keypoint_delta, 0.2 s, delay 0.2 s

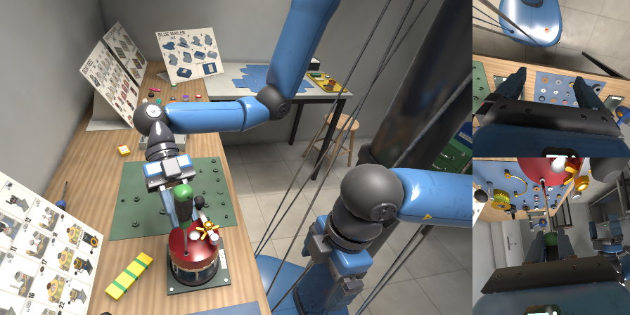R -66 412 325, 41 54 -73, 87 0 49, 26. L 202 453 244, 0 100 0, 21 0 -98, 94. Base. Camera 645, 6 61 79, 100 -9 0

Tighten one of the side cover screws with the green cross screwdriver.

R500504500522499512476500487 L500500500
